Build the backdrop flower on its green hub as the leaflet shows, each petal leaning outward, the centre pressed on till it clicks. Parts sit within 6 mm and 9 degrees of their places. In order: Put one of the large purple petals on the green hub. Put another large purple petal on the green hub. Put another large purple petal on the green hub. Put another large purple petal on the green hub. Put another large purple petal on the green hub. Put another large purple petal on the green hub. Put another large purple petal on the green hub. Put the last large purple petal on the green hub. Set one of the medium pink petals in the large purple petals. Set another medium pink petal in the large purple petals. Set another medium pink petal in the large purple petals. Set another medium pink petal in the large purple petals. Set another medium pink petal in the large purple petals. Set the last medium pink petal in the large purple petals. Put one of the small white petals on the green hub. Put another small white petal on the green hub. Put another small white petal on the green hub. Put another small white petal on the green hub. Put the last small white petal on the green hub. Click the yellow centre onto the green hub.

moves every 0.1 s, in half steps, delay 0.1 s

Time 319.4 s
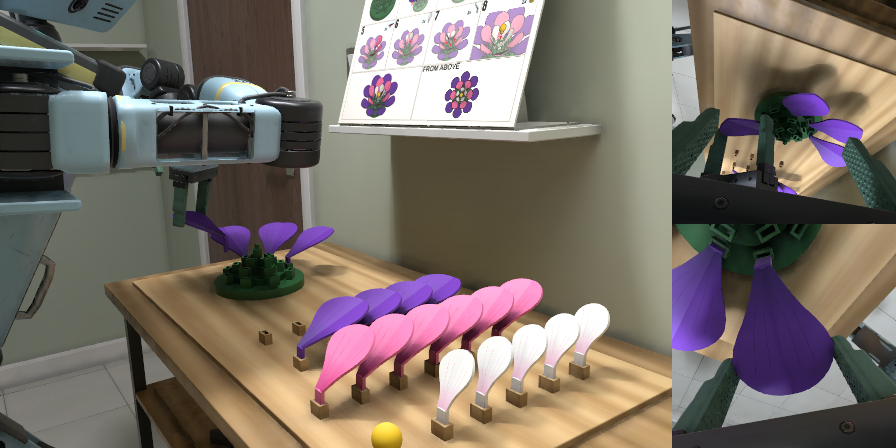C512 R428557527481598502479498402082e483512463 L421535557525590463579502561110e341512608

R500526500
R502514501
hold
hold
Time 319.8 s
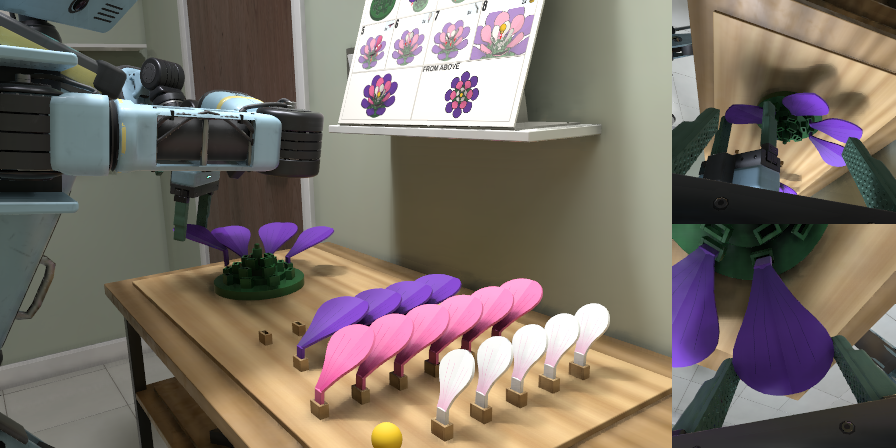C512 R428562527481598502479498402082e482515463 L421535557525590463579502561110e341512608

hold
R500502500
R500506500502500501500
R500512500
R500518500
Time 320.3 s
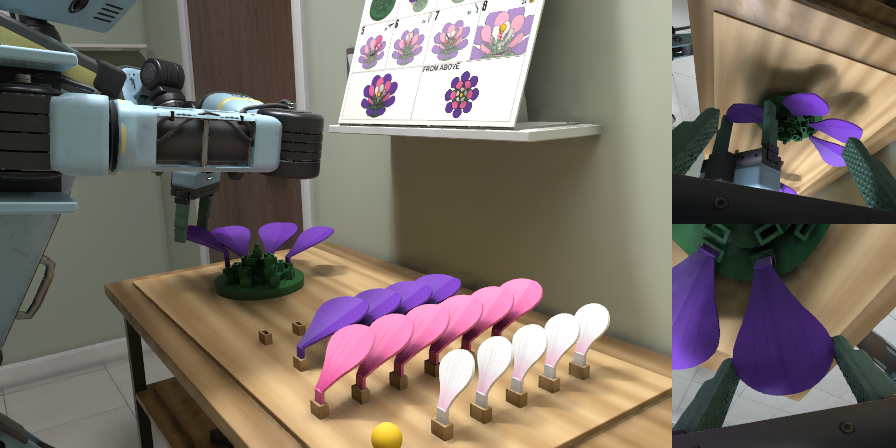C512 R428563527481598503479498402082e483516463 L421535557525590463579502561110e341512608

R498522499
R498524499499500497500
R500516500
hold
